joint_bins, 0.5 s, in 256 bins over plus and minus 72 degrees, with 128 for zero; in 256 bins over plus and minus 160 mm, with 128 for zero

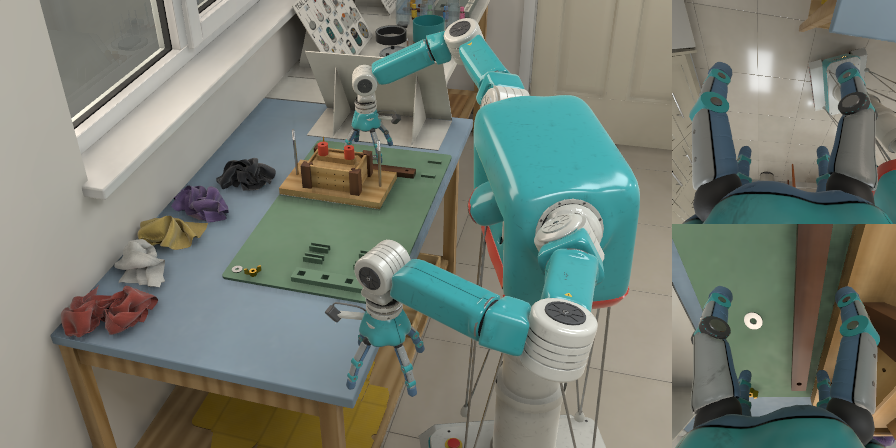R joints 18 100 -39 89 101 -67 -26, 341 -633 62, 0 0 -100, 92 39 0, 126, tips 0 -73 123, 72 0 123, 0 72 123, -72 0 123. L joints 66 92 -52 117 -77 93 -18, 384 397 217, 0 0 -100, 51 -86 0, 126, tips 0 73 123, 73 0 123, 0 -73 123, -73 0 123. Torso joints 403. Base. Camera 460 1419 1224, -1 -82 -57, -100 5 -6

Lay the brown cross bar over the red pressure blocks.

128 127 128 128 127 129 128 255 128 128 128 128 128 128 128 128 128 128 128 128 128 128 128 128 128 128 128 255 128 128 128 128 128 128 128 128 128 128 128 128 128 128 128 128
